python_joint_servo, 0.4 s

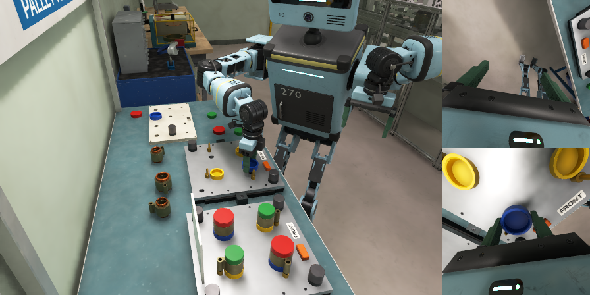R joints 114 12 -97 82 -87 84 -29, 521 -22 950, 0 -1 -100, -99 -13 0, 59. L joints -5 123 46 123 121 -85 52, 373 294 1127, 0 0 -100, 0 -100 0, 110. Torso joints 445. Base. Camera 1296 372 1589, -69 -47 -55, -55 83 0
right.servo_j([1.997, 0.218, -1.694, 1.424, -1.517, 1.471, -0.501])
right.gripper.move(0.059)
left.servo_j([-0.095, 2.147, 0.796, 2.146, 2.116, -1.482, 0.905])
left.gripper.move(0.110)
torso.move(0.445)
base.move(0.000, 0.000, 0.000)

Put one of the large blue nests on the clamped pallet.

right.servo_j([1.988, 0.220, -1.697, 1.424, -1.525, 1.462, -0.504])
right.gripper.move(0.049)
